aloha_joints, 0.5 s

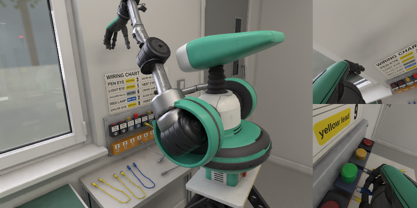R joints 103 62 -112 98 -120 87 -32, 533 -402 197, 38 7 -92, -18 -97 -14, 1, tips 15 35 106, 19 57 109, 7 45 62, -10 43 56, -22 42 51. L joints 142 -16 -84 11 -91 100 -153, 512 -19 691, 3 0 -100, -100 0 -3, 96, tips 15 12 123, 21 -106 124, 4 -106 125, -13 -107 122, -28 -104 102. Torso joints 319. Base. Camera -227 648 666, 60 -75 -27, -79 -61 -5
[2.477, -0.272, -1.465, 0.185, -1.594, 1.744, -2.678, 1.00, 0.015, 0.012, 0.123, 0.021, -0.106, 0.124, 0.004, -0.106, 0.125, -0.013, -0.107, 0.122, -0.028, -0.104, 0.102, 1.806, 1.087, -1.951, 1.711, -2.101, 1.521, -0.556, 0.01, 0.015, 0.035, 0.106, 0.019, 0.057, 0.109, 0.007, 0.045, 0.062, -0.010, 0.043, 0.056, -0.022, 0.042, 0.051, 0.319, 0.000, 0.000, 0.000]

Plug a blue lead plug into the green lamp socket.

[2.473, -0.270, -1.466, 0.191, -1.595, 1.738, -2.675, 1.00, 0.015, 0.012, 0.123, 0.021, -0.106, 0.124, 0.004, -0.106, 0.125, -0.013, -0.107, 0.122, -0.028, -0.104, 0.102, 1.800, 1.071, -1.949, 1.679, -2.097, 1.509, -0.566, 0.00, 0.022, 0.057, 0.092, 0.023, 0.036, 0.092, 0.007, 0.045, 0.062, -0.010, 0.044, 0.055, -0.021, 0.041, 0.051, 0.319, 0.000, 0.000, 0.001]
